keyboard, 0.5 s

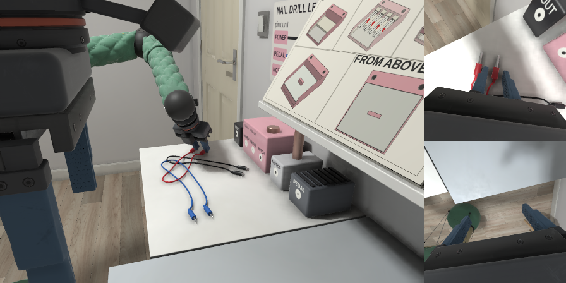R -106 131 184, 0 100 0, 25 0 -97, 110. L -40 384 921, 26 83 49, 88 1 -47, 31. Base. Camera 411, 0 37 93, 100 1 0

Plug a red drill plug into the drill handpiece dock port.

L> f8
